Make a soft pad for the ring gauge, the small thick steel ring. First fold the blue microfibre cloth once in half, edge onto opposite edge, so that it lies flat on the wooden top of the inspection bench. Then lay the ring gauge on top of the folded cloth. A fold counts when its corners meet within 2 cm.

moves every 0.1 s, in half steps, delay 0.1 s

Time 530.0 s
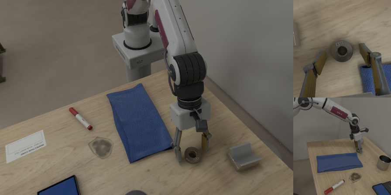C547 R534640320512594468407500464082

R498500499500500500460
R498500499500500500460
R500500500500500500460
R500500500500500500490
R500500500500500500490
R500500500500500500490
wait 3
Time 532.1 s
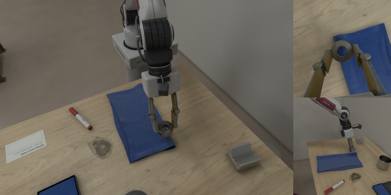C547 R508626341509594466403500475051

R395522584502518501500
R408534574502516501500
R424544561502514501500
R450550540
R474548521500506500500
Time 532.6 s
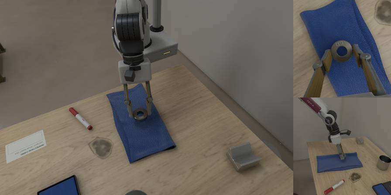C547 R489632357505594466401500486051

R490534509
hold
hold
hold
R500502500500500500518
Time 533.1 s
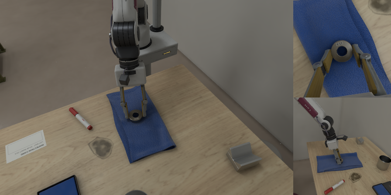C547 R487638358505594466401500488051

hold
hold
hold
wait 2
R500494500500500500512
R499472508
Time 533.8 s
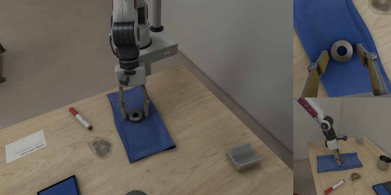C547 R487638359505594466401500488073

R497446518500500500509
R496422531
R497412542502500501506
R496404555
R499402565502500501503
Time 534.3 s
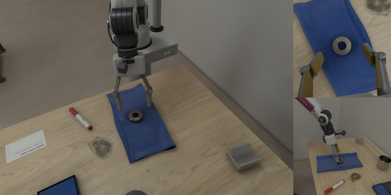C547 R487625364504594466401500488096

R497406568
R499420563500500500500
R499446543
hold
hold
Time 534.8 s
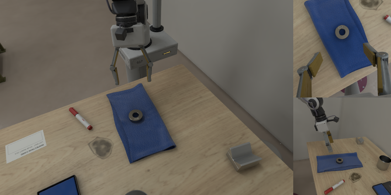C547 R486609375504594465401500488099

hold
R500500500
hold
hold
hold
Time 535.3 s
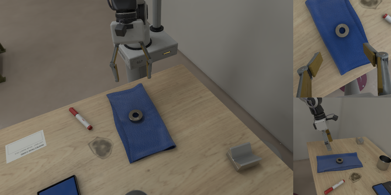C547 R486608376504594466401500488099

hold
hold
hold
hold
hold
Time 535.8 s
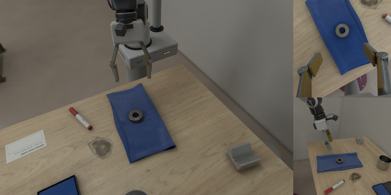C547 R486608376504594466401500488099

done
